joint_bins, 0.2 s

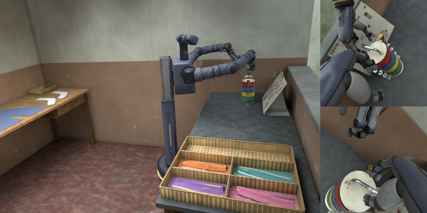R joints 96 1 -82 51 103 -65 -22, 629 118 1048, 1 0 -100, 33 94 0, 39, tips 15 20 124, 24 74 125, 6 74 125, -10 40 66, -21 39 59. L joints 114 61 -100 97 115 -64 -20, 538 242 1081, 0 0 -100, -57 82 0, 46, tips 15 -16 124, 23 -77 126, 6 -77 125, -10 -40 66, -21 -39 59. Torso joints 654. Base. Camera -105 -2141 1630, -4 94 -34, 100 1 -8

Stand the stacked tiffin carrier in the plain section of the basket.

124 130 126 134 125 132 131 78 128 135 126 128 124 127 128 124 127 128 128 126 128 128 128 131 128 123 128 130 130 127 122 128 128 128 128 128 128 128 128 128 128 128 128 128 128 128 128 128 128 128
